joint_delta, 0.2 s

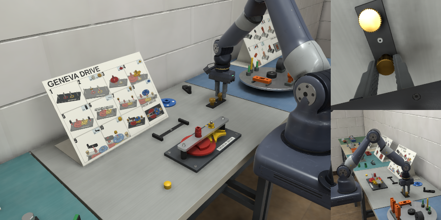R joints 23 48 84 0 49 -112, 505 -186 885, 0 0 -100, 100 0 0, 25. Torso joints 532. Base. Camera -114 807 1406, 63 -63 -46, -72 -69 -4

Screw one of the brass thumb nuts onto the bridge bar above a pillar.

R499482501500516501475 B500500500
